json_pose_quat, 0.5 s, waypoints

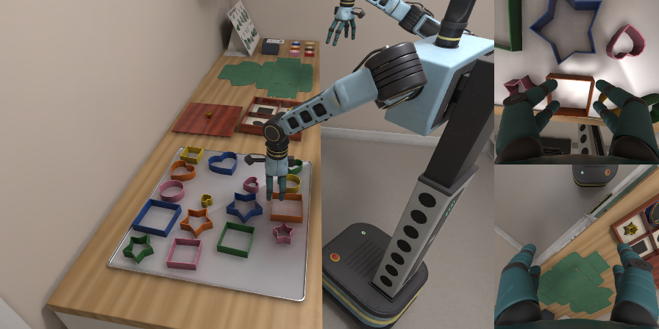R 540 -179 1161, 0 0 -100, 0 100 0, 112, tips 19 -66 131, 19 66 131, -19 66 131, -19 -66 131. L 187 538 934, 0 -1 -100, 76 -65 1, 53, tips 18 34 131, 19 -35 131, -19 -34 131, -19 34 131. Base. Camera -300 1040 1589, 61 -49 -63, -63 -77 0
{"right": {"position": [0.540, -0.179, 1.161], "rotation": [0.001, 0.000, -1.000, 0.000], "gripper": 0.112, "thumb": [0.019, -0.066, 0.131], "index": [0.019, 0.066, 0.131], "middle": [-0.019, 0.066, 0.131], "ring": [-0.019, -0.066, 0.131]}, "left": {"position": [0.187, 0.538, 0.934], "rotation": [0.003, 0.908, 0.419, 0.001], "gripper": 0.053, "thumb": [0.018, 0.034, 0.131], "index": [0.019, -0.035, 0.131], "middle": [-0.019, -0.034, 0.131], "ring": [-0.019, 0.034, 0.131]}, "base": [0.000, 0.000, 0.000]}

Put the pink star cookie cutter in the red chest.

{"left": {"position": [0.082, 0.602, 0.923], "rotation": [0.000, 0.913, 0.407, -0.002], "gripper": 0.054, "thumb": [0.018, 0.035, 0.131], "middle": [-0.019, -0.035, 0.131]}}
